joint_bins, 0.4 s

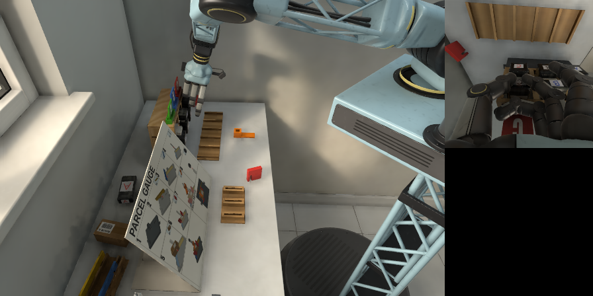R joints -55 74 -59 100 -86 -56 -1, 755 229 172, 17 17 -97, -72 69 0, 9, tips 0 -17 175, 30 67 179, 0 15 178, -30 -25 119. Torso joints 730. Base. Camera -110 814 840, 57 -48 -67, -65 -76 0

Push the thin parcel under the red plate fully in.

128 128 128 129 128 128 127 23 128 128 129 128 128 128 128 130 129 128 128 128 128 128 128 128
